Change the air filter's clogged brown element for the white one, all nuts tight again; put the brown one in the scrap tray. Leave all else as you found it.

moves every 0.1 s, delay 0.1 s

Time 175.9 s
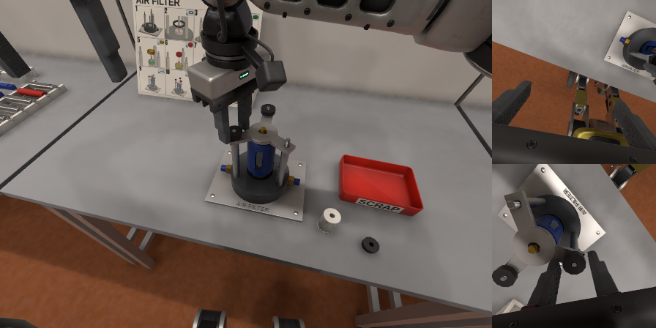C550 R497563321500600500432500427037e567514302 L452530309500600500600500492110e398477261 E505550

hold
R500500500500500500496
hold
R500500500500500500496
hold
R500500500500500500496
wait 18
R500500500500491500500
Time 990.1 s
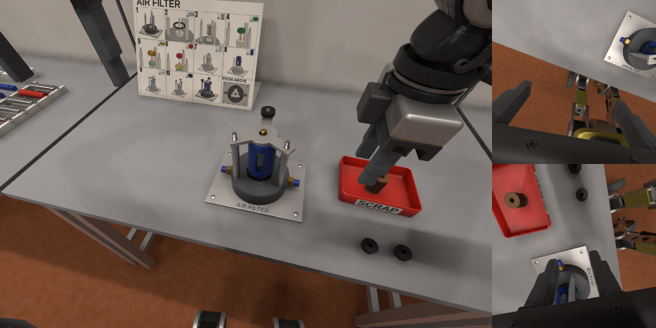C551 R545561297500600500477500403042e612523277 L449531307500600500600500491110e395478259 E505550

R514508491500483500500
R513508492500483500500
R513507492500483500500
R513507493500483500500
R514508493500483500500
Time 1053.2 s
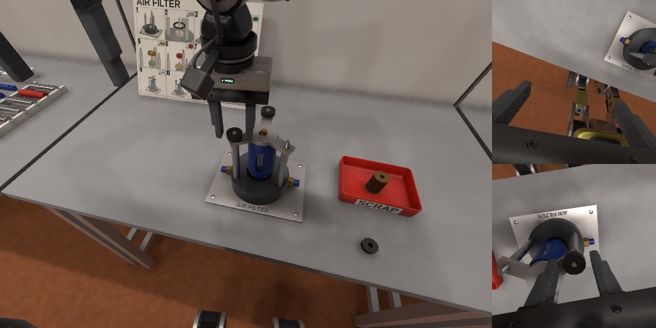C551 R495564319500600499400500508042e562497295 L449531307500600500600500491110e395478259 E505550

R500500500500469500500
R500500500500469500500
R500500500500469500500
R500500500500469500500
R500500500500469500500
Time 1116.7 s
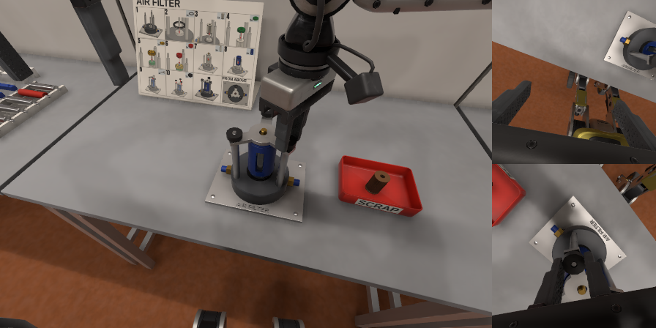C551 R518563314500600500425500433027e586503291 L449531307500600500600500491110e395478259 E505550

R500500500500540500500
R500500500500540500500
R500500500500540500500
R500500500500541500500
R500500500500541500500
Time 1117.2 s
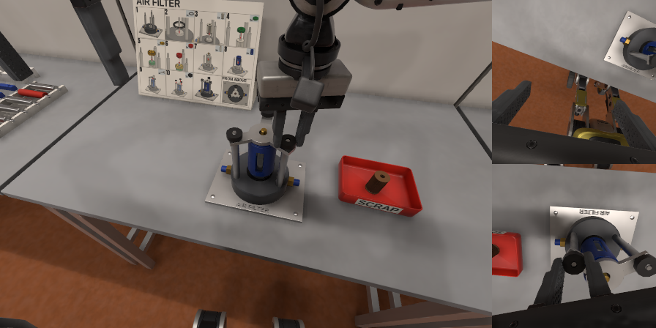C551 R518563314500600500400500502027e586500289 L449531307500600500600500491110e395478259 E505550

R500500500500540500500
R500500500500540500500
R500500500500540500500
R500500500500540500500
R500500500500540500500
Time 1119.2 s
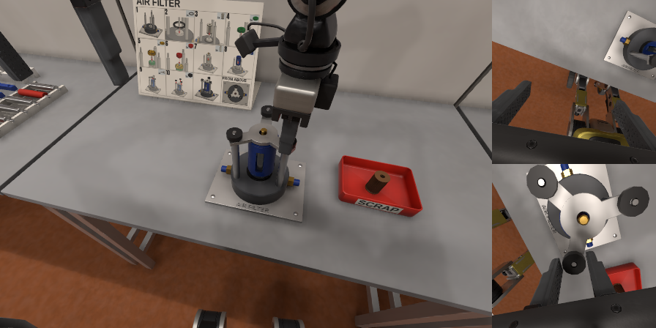C551 R518563314500600500533500594043e577482281 L449531307500600500600500491110e395478259 E505550

hold
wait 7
R500500500500496500500
R500500500500485500500
R500500500500474500500
R500500500500469500500
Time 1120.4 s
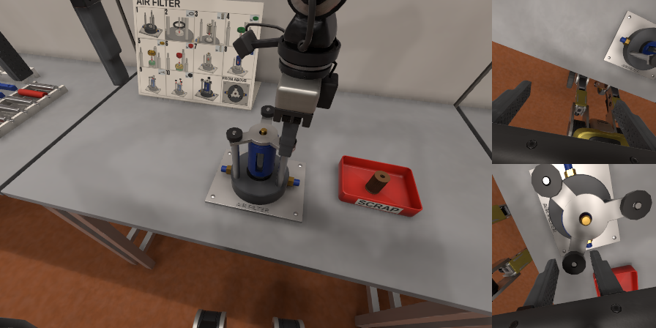C551 R518563314500600500524500597043e578482282 L449531307500600500600500491110e395478259 E505550

R500500500500469500500
R500500500500469500500
R500500500500469500500
R500500500500469500500
R500500500500469500500
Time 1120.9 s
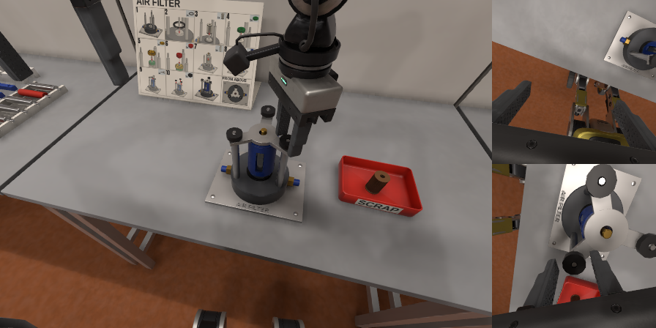C551 R518563314500600500467500594043e581487284 L449531307500600500600500491110e395478259 E505550

R501500500500469500500
R500500500500469500500
R500501500500469500500
R500500501500469500500
R500500500500469500500
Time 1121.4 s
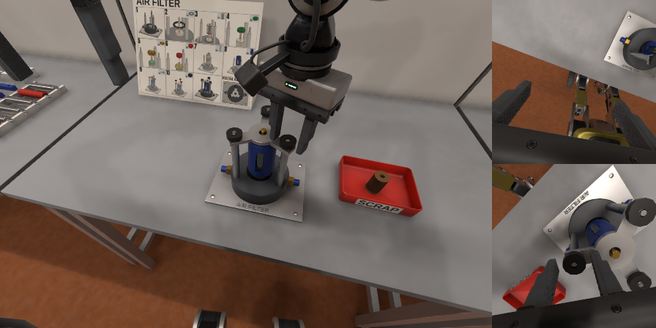C551 R518563314500600500420500560043e583492286 L449531307500600500600500491110e395478259 E505550

R500500500500469500500
R500500500500469500500
R500500500500469500500
R500500499500469500500
R500500500500469500500
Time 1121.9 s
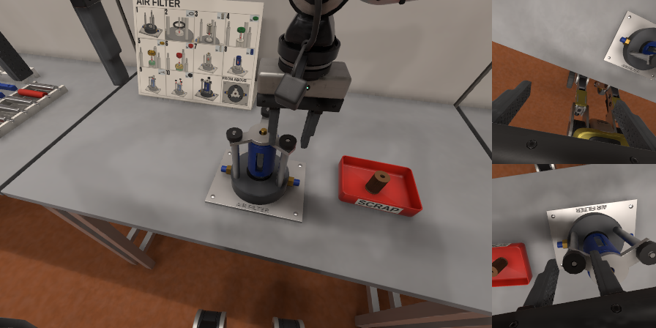C551 R518563314500600499400500507043e584496288 L449531307500600500600500491110e395478259 E505550

R500500500500469500500
R500501500500469500500
R500500500500469500500
R500500500500469500500
R500500500500469500500
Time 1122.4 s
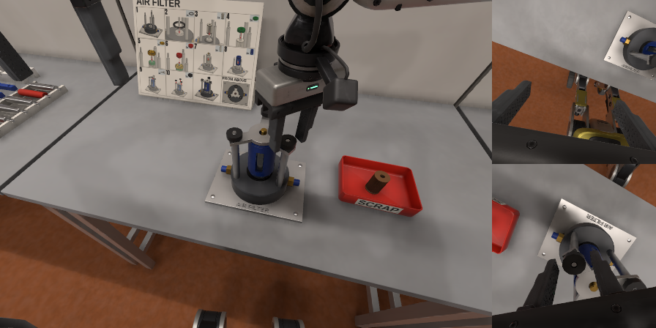C551 R518563314500600500413500451043e586500290 L449531307500600500600500491110e395478259 E505550

R500500500500469500500
R500500500500469500500
R500500500500469500500
R500501500500473500500
R500500500500485500500
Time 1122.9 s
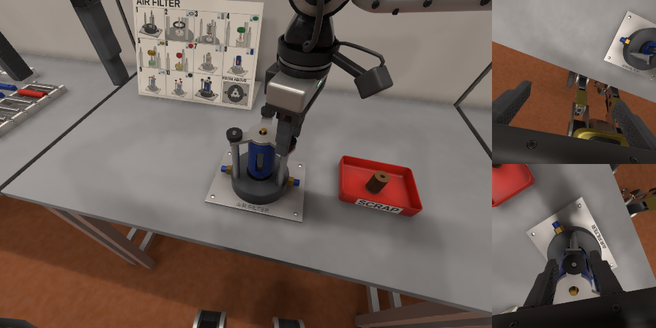C551 R518563314501600500449500414043e586504291 L449531307500600500600500491110e395478259 E505550

hold
R500500500
hold
R500500500500500500500
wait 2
R500500500500500500496
hold
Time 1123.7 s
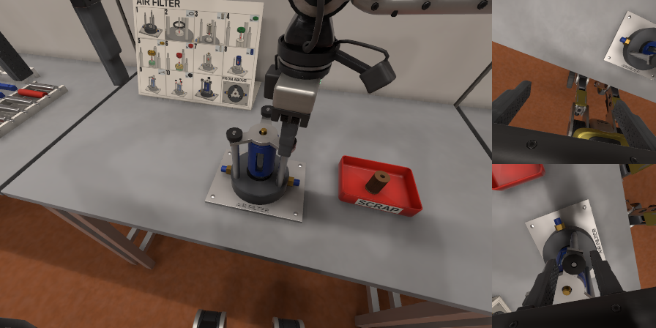C551 R518563314501600500467500406043e586505291 L449531307500600500600500491110e395478259 E505550

hold
R500500500500500500496
hold
R500500500500500500496
hold
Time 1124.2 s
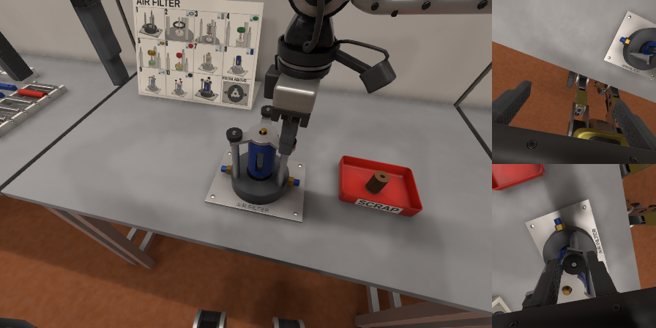C551 R518563314501600500467500406035e586505291 L449531307500600500600500491110e395478259 E505550

R500500500500500500496
hold
R500500500500500500496
hold
hold
hold
R500500500500500500506
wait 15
R500500500500505500500
R500500500500520500500
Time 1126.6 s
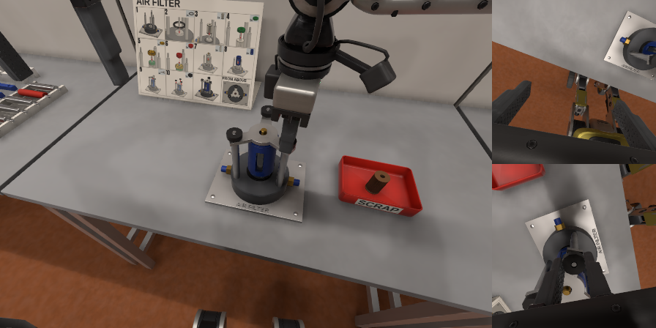C551 R518563314501600500467500406027e586505291 L449531307500600500600500491110e395478259 E505550

R500500500500534500500
R500500500500539500500
R500500500500540500500
R500500500500540500500
R500500500500540500500
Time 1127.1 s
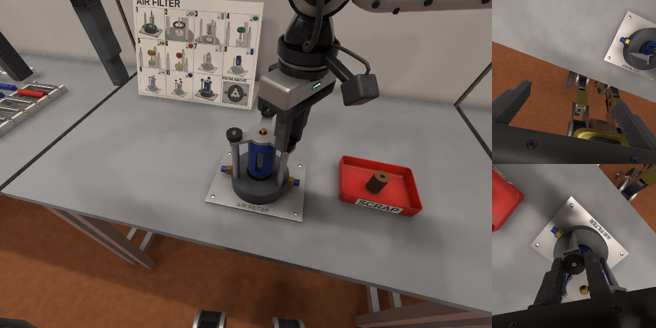C551 R518563314500600500421500438027e586503290 L449531307500600500600500491110e395478259 E505550

R500500500500540500500
R500500500500540500500
R500500500500540500500
R500500500500540500500
R500500500500540500500
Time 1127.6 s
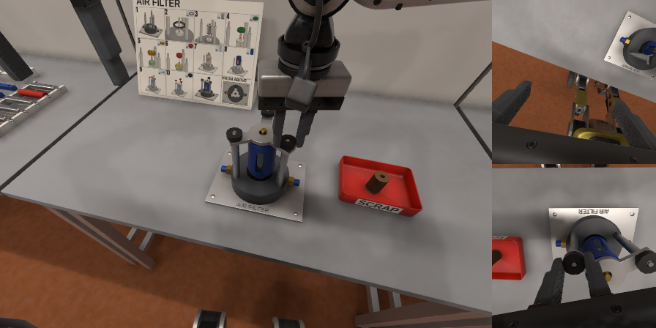C551 R518563314500600499400500500027e585499289 L449531307500600500600500491110e395478259 E505550

R500500500500541500500
R500500500500541500500
R500500500500540500500
R500500500500540500500
R500500500500540500500
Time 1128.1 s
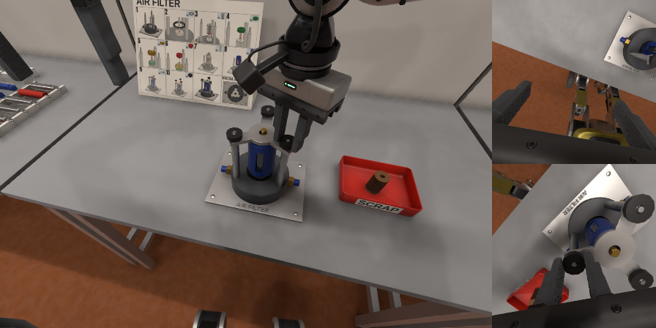C551 R518564314500600499433500574027e584495288 L449531307500600500600500491110e395478259 E505550

R500500500500540500500
R500500500500538500500
R500500500500532500500
R500500500500526500500
R500500500500524500500
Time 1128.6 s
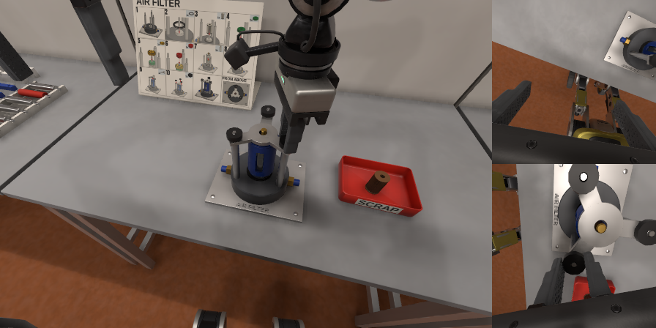C551 R518564314499600500496500600027e583491286 L449531307500600500600500491110e395478259 E505550

R499501499500523500500
R499501500500521500500
R500500500500513500500
hold
hold
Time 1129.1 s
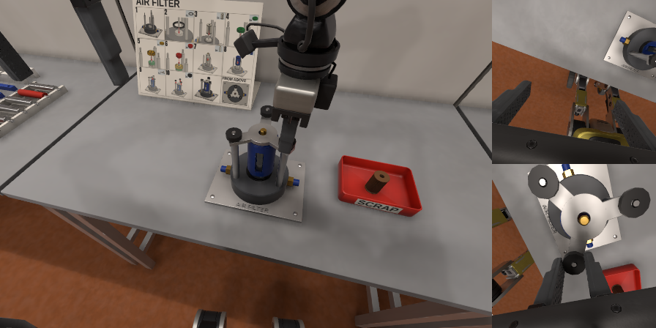C551 R518564314499600500533500594027e577482282 L449531307500600500600500492110e395478259 E505550

hold
R500500500500500500516
hold
hold
hold
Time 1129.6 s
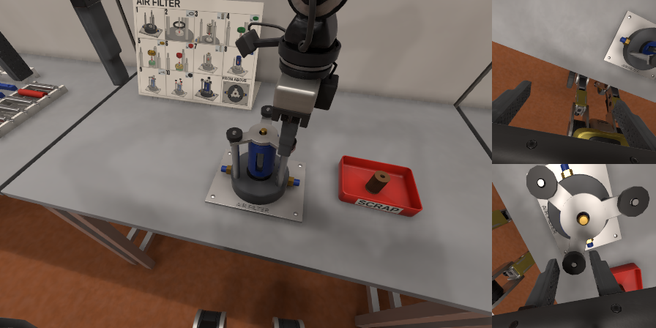C551 R518564314499600500534501594041e577482281 L449531307500600500600500491110e395478259 E505550

hold
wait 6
R500500500500497500500
R500500500500486500500
R500500500500475500500
R500500500500470500500
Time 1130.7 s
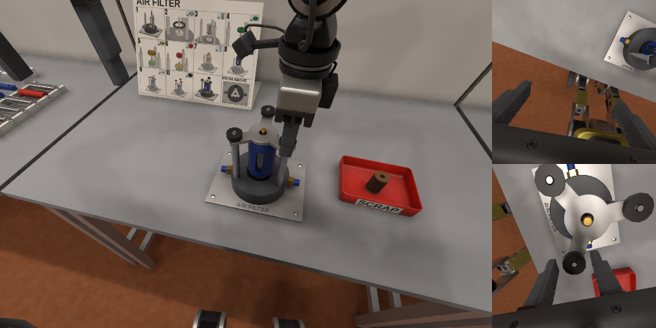C551 R518564314499600500520500598043e578482282 L449531307500600500600500491110e395478259 E505550

R500500500500469500500
R500500500500469500500
R501500500500469500500
R500500500500469500500
R500500500500469500500
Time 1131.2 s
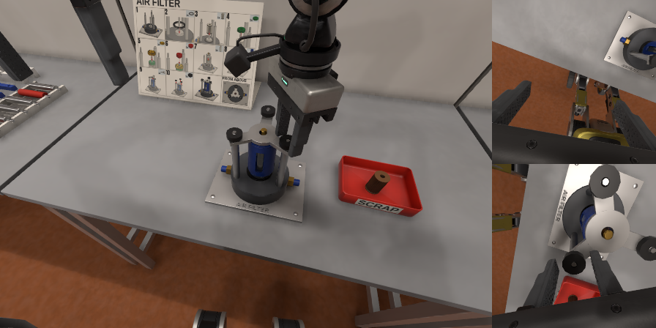C551 R518564314499600499468500595043e581487284 L449531307500600500600500491110e395478259 E505550

R500500500500469500500
R500500500500469500500
R500501500500469500500
R500500500500469500500
R500500500500469500500
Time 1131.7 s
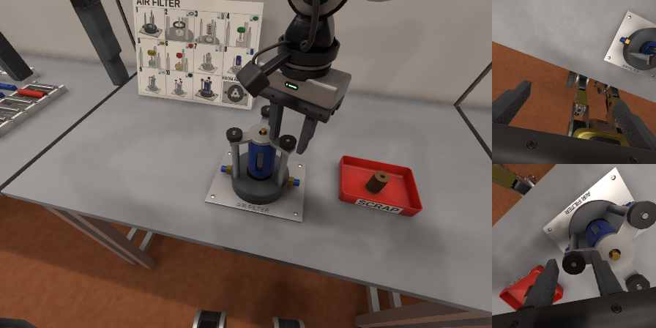C551 R518564314500600499421501562043e583492287 L449531307500600500600500491110e395478259 E505550

R500500500500469500500
R500500500500469500500
R501500500500469500500
R500500500500469500500
R500500500500469500500
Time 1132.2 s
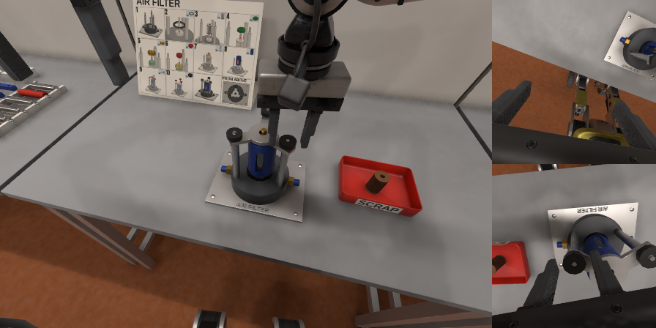C551 R518564314501600499400501503043e584496288 L449531307500600500600500491110e395478259 E505550

R500500500500469500500
R500500499500469500500
R500500500500469500500
R500500500500469500500
R501501500500469500500
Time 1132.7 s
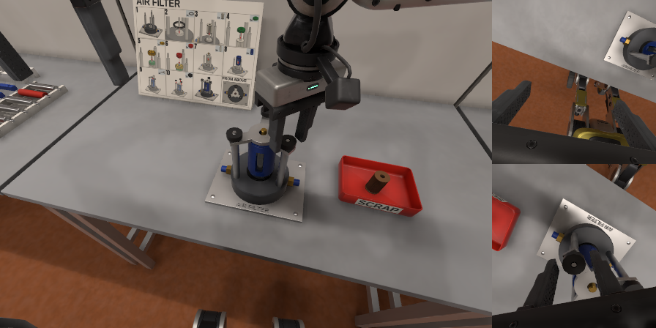C551 R518564314501600500415501447043e585500290 L449531307500600500600500491110e395478259 E505550

R500500500500469500500
R500500500500469500500
R499500501500469500500
R500501501500472500500
R500500500500483500500
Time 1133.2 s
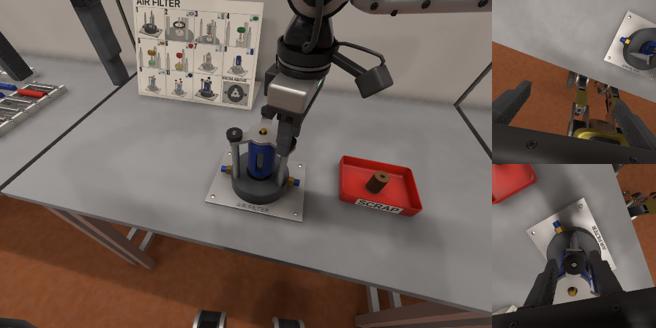C551 R518564314501600500458501409043e586504291 L449531307500600500600500491110e395478259 E505550

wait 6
R500500500500500500496
hold
hold
hold
hold
